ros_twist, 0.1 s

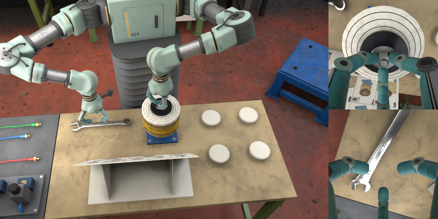R 318 -272 869, 4 -1 -100, 99 -11 4, 48, tips 0 -32 133, 27 16 132, -28 16 133. L 399 8 1015, 0 0 -100, -59 81 0, 18, tips 0 18 145, 15 -8 145, -14 -8 145. Base. Camera 1101 -131 1936, -58 13 -80, 21 98 0

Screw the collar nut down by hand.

right_twist: {linear: {x: 0.000, y: 0.000, z: 0.000}, angular: {x: 0.00, y: 0.00, z: 0.00}}
right_gripper: {position: 0.048}
right_thumb: {thumb_x: 0.000, thumb_y: 0.000, thumb_z: 0.000}
right_index: {index_x: 0.000, index_y: 0.000, index_z: 0.000}
right_middle: {middle_x: 0.000, middle_y: 0.000, middle_z: 0.000}
left_twist: {linear: {x: 0.000, y: 0.000, z: 0.000}, angular: {x: 0.00, y: 0.00, z: 0.00}}
left_gripper: {position: 0.003}
left_thumb: {thumb_x: 0.000, thumb_y: 0.108, thumb_z: 0.059}
left_index: {index_x: 0.129, index_y: -0.080, index_z: 0.100}
left_middle: {middle_x: -0.134, middle_y: -0.065, middle_z: 0.100}
cmd_vel: {linear: {x: 0.000, y: 0.000}, angular: {z: 0.00}}
